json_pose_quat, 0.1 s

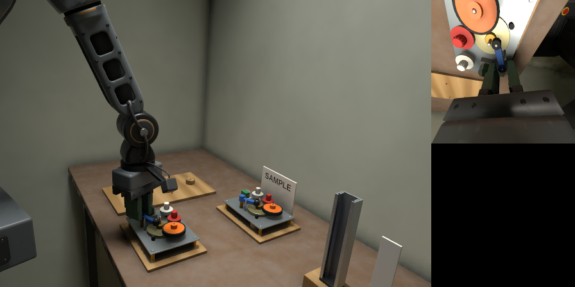R 383 -114 68, 0 0 -100, -98 -19 0, 19. Base. Camera 22 -636 422, 72 62 -30, 67 -74 6
{"arm": {"position": [0.383, -0.114, 0.068], "rotation": [0.000, -0.771, 0.636, -0.002], "gripper": 0.019}, "base": [0.000, 0.000, 0.000]}

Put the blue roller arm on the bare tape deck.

{"arm": {"position": [0.383, -0.114, 0.076]}}
